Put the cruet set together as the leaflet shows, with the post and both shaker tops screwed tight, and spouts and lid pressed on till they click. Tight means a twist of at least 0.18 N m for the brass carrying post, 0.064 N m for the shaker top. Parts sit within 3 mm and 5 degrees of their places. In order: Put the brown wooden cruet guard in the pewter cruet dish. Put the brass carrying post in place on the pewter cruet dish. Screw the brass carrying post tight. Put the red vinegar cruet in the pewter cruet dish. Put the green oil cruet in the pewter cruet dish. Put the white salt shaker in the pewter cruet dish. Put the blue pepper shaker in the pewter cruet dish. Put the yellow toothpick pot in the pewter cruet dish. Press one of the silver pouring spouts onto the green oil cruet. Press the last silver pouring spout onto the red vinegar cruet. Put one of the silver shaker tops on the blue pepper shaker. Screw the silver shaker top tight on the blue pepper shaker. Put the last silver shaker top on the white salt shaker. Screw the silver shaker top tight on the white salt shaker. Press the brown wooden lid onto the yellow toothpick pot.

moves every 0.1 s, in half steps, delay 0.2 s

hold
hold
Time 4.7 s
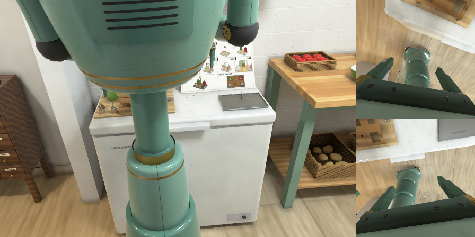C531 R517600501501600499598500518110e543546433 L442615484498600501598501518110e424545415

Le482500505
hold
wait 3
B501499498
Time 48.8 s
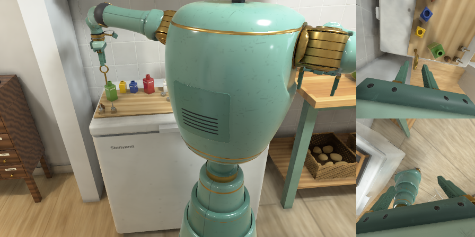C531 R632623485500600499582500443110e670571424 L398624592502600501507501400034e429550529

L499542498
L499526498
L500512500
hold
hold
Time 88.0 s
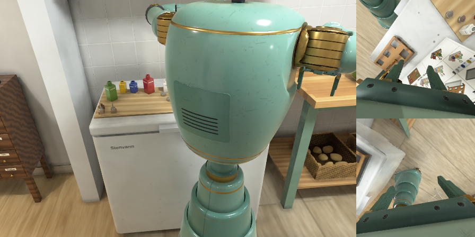C531 R632623486500600499582500443110e670571424 L542609567496600495436502577060e475558563

L363534532494424506500
L360542531496424505500
L366544529495426503500
L367544528494426501500
L368544529494426501500
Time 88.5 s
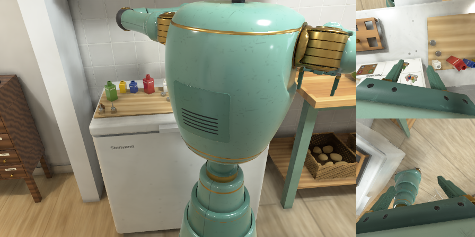C531 R632623485500600499582500443110e670571424 L506617576500599488401502516060e445558548

L371546530496428500500
L376546532496430500500
L381542532496434500500
L406536527497446499500
L430532521500460500500
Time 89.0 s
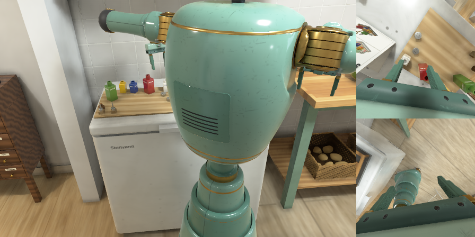C531 R632623485500600499582500443110e670571424 L471629584510598485414501450060e431556533

L459522513500476500500
L480516506500488500500
L495508503
L500504500
hold
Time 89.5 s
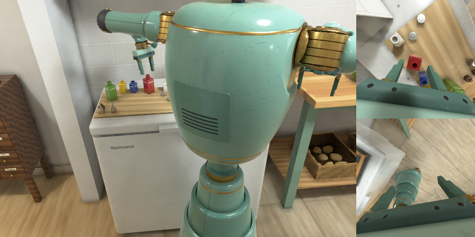C531 R632623485500600499582500443110e670571424 L457636589515598487431501428060e430556531

hold
hold
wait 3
L503500501
hold
hold
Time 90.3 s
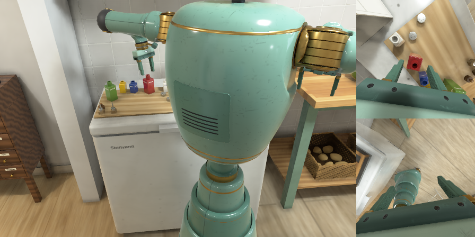C531 R632623485500600499582500443110e670571424 L457636589515598487431501428060e430556531

hold
L497508499
L498520501500502500500
L501540502
L501554502
L500554500
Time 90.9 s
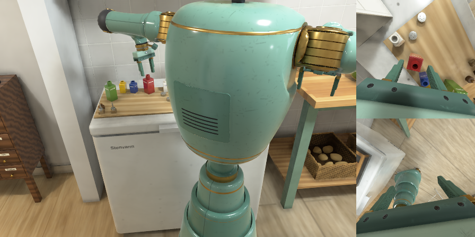C531 R632623485500600499582500443110e670571424 L457639589515598487430501428060e430557532

L500542500
L500524500
L499512498
hold
hold
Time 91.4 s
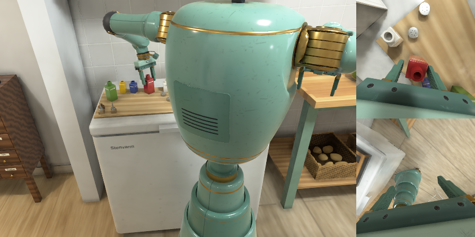C531 R632623486500600499582500443110e670571424 L457651589515598487430501429060e434560536

hold
L500498500501500502460
L500500500501500502460
L500500500500500500460
L500500500500500500490
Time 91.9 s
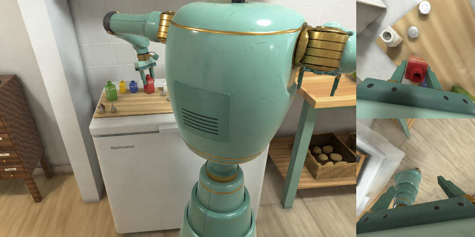C531 R632623485500600499582500443110e670571424 L457651589514598487430501429044e434560536

L499492498500500500490
L499480498500500500490
L500460500
L501438502
Re500498500 L500436500e483494477
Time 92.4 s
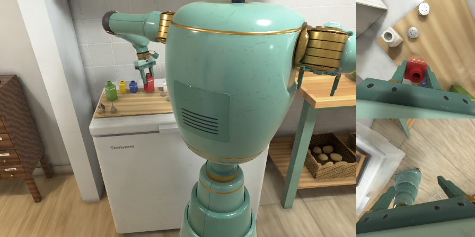C531 R632623486500600499582500443110e670571424 L457649589514598487430501429044e433559536

L500450500
L500472500
L499490498
hold
hold
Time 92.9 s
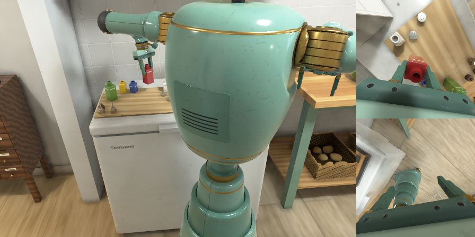C531 R632623485500600499582500443110e670570424 L457636589514598487430501429044e430557531

L508492498500504500500
L522482495500510500500
L552466488500526500500
L585452482500540500500
L614444476500552500500
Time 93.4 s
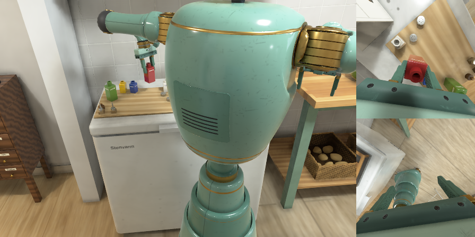C531 R632623486500600499582499443110e670570424 L463633588513598486423501436044e430557531

L631442473499560498500
L637440472499564498500
L635440473499564498500
L634440474500564500500
L633440472500564500500e585494570
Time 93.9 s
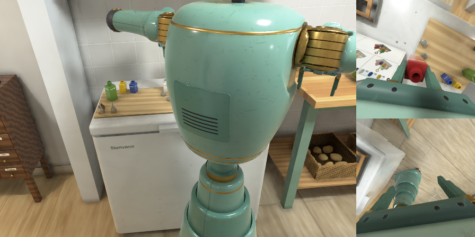C531 R632623486500600499582499443110e670570424 L497617581504598482401501486044e440558544

L632440471498562501500e598482568
L632440471499562498500
L633442472499564498500
L631446473500562500500
L633456472500562500500
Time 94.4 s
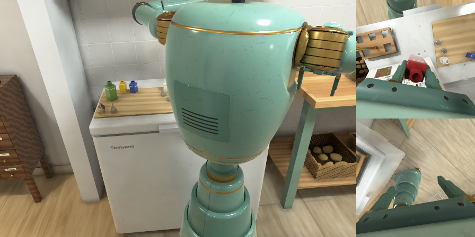C531 R632623486500600499582499443110e670570424 L529602574493598482408501540044e461555558

L634468471501564497500
L635480473501564497500
L634492476502562499500
L629506479502560499500
L618520480501556497500
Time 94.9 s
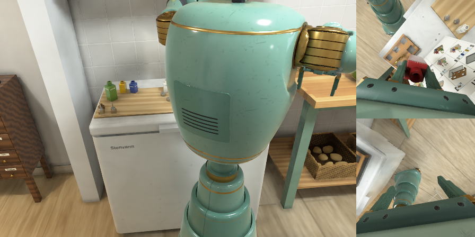C531 R632623486500600499582499443110e670570424 L566593567484598489447501585044e499550566

L595550483501546497500
L571578485501534497500
L543598491501520497500
L519608497501510497500
L504608503
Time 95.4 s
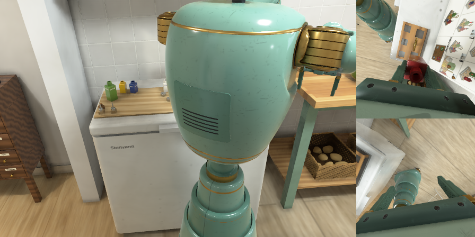C531 R632623485500600499582500443110e670570424 L593609562481598497489501599044e532564557

L499602503
L497592504
L498580505
L497560506
L493542504
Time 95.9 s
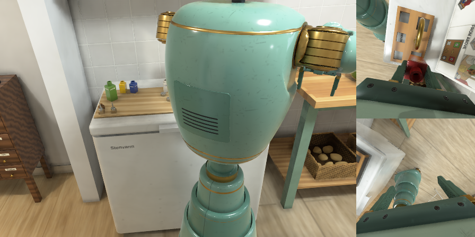C531 R632623485500600499582500443110e670570424 L595633562481598497491501600044e533580552

L494524501
L496512502
L496504502
hold
hold
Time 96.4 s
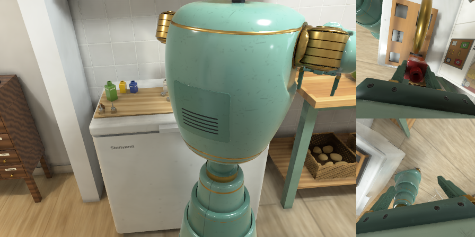C531 R632623485500600499582500443110e670570424 L594641563482598497491501600044e532586550

hold
hold
hold
L499498498
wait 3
L497504499
L495510498499500503500
L496516497
L499522498
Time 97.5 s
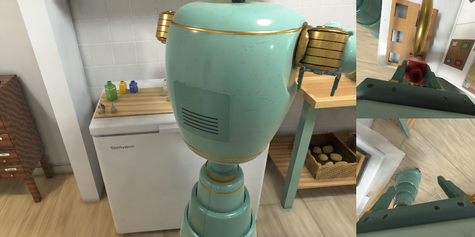C531 R632623485500600499582500443110e670570424 L594642562482598497490501600044e532586550

L499524498
L498524496
L499522498
L499520498
L500514500
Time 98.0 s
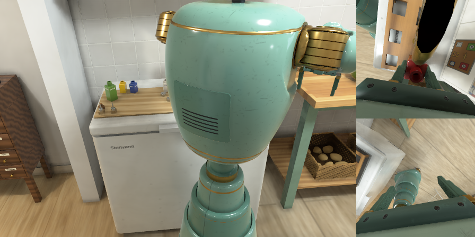C531 R632623486500600499582500443110e670570424 L593648562480598497490501600044e533589548

L500506500499500498514
L500500500499500498512
L500500500500500500500
hold
hold
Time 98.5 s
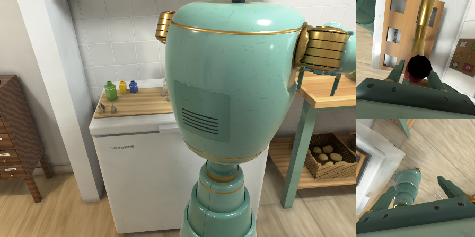C531 R632623485500600499582500443110e670570424 L593651562481598497490502600056e533590547

hold
L499484498
L499466498
L500436500
L498408501
L494392506500498500500
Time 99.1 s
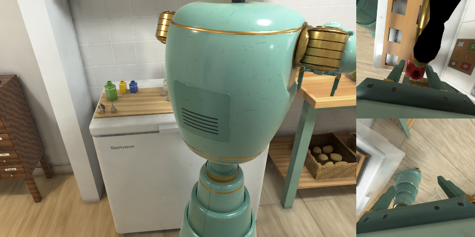C531 R632623485500600499582500443110e670570424 L594647562481598497490501600056e533589548

L484390513500494500504
L463390533500482500500
L441396554500472500500
L419418568499464498500
L402444575499460498500
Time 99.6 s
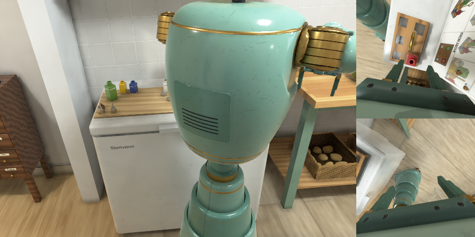C531 R632623485500600499582500443110e670570424 L590620566482598497484500599060e527573557

L391470576499458498500
L386488572499456498500
L383498565501456497500
L382504554502458499500
L377502545502458499500
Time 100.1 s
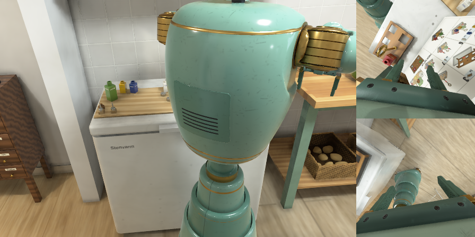C531 R632623485500600499582500443110e670570424 L564607586487599491449501586060e503564565

L375500537502458499500
L371500530502458499500
L370498524502458499500
L370498519502458499500
L369498518502458499500
